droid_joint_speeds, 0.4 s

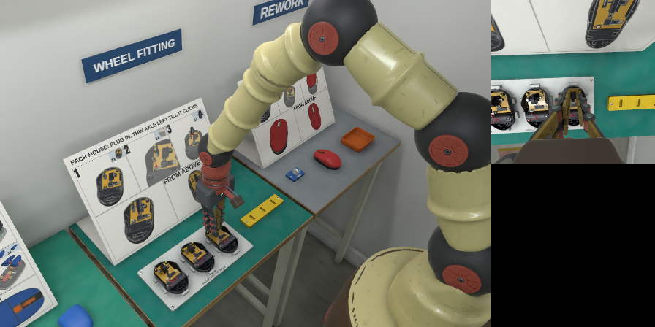R joints 1 27 29 97 -4 26 12, 566 -19 45, 0 -3 -100, -16 -99 3, 13. Torso joints 258. Base. Camera 148 563 910, 38 -65 -66, -82 -56 8

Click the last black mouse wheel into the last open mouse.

[0.04, -0.25, -0.02, 0.19, 0.16, 0.06, -0.21, 0.81, 0.000, 0.000, 0.000, 0.000]
